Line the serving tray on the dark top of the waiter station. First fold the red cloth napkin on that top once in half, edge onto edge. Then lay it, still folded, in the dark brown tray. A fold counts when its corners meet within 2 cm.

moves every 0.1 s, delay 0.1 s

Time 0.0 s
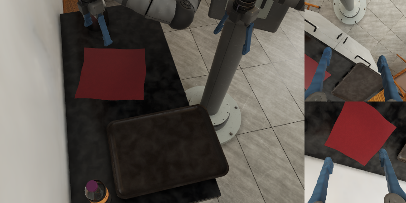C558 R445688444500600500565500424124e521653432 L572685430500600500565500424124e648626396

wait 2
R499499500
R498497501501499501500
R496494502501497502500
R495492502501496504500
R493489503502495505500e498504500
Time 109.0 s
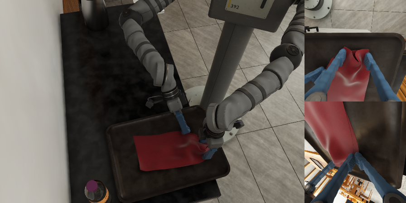C558 R531741363537579452497553585000e474694472 L549742345499600500509500400051e612673401

R487501499
hold
R497501500
hold
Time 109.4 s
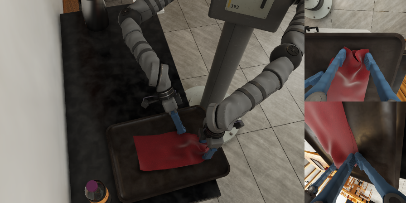C558 R528741363537579452497553585000e474694472 L549742345499600500509500400051e612673401

hold
hold
R509493501
R520487503500500501500
R532485504
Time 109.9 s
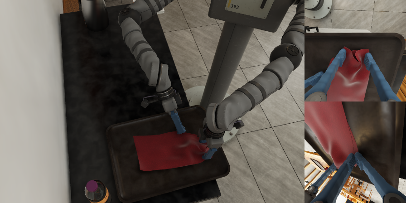C558 R530739364537579452497553585000e474693472 L549742345499600500509500400051e612673401

R537491505
R539499505
R538505505
R527506504
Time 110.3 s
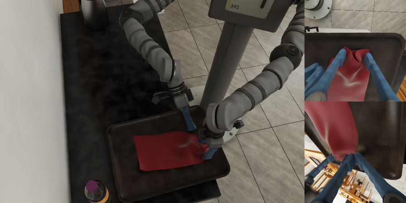C558 R542737365536580452496553585000e476693468 L549742345499600500509500400051e612673401

R514504502500499500500
hold
hold
R500500500
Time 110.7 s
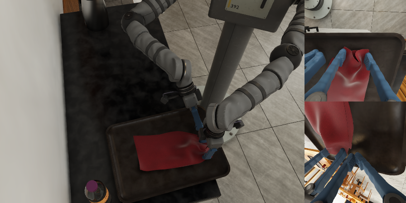C558 R546738366537580452496553585000e477694467 L549742345499600500509500400051e612673401

hold
L501506499499500499490
L501506499499500499490
L501506497499500499490
L501506496
L501506495499500500490
L501506494499500500490
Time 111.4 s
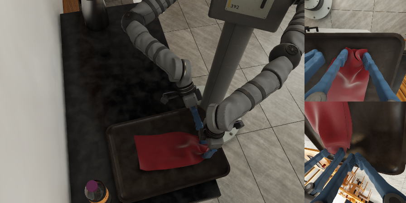C558 R546738366537580452496553585000e477694467 L549742345499600500509500400041e610673401

L501506494
L501506495499500499500
L501506496
hold
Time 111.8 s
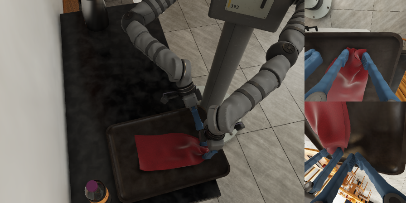C558 R546738366537580452496553585000e477694467 L549742343499600500509500400031e607672404

hold
hold
hold
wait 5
R499494498506505498500 L501505498501500504500
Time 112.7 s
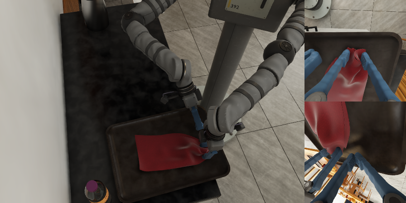C558 R546738366537580452496553585000e477694467 L549742343499600500509500400031e607672404

R497488496512509495500 L501504499502500508500
R495484492515512493500 L501503499505500512500
R494485491516513493500 L501503499506500514500
R491489489517513493500 L501502499508500514500
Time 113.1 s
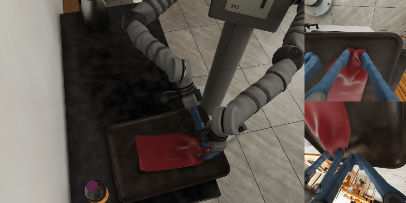C558 R545735365537583458507542590000e480690463 L549742343490599503509503400031e618675397

R490493487517513493500 L501502500509500515500
R488497486517513492500 L501502500510500515500
R488501486517514492500 L501502500510500514500
R488504486517514493500 L500503500507500510500
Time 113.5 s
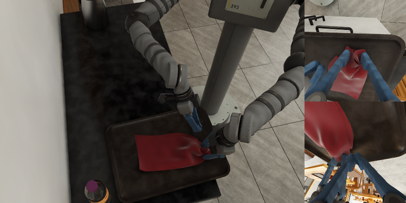C558 R541732360539587470525522594000e485686455 L549741343474596512508514401031e626678394

R488509486516513493500 L500504500504500506500
R489518487513510495500
R491525489509507496500
R494524493
